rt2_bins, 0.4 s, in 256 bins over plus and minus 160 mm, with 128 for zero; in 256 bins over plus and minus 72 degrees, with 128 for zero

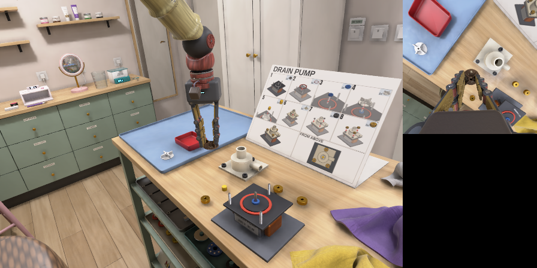R 643 169 125, 0 -1 -100, 62 -78 1, 27. Camera 209 -385 466, 54 73 -42, 77 -63 -11

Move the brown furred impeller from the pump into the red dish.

0 150 197 121 128 128 123 221
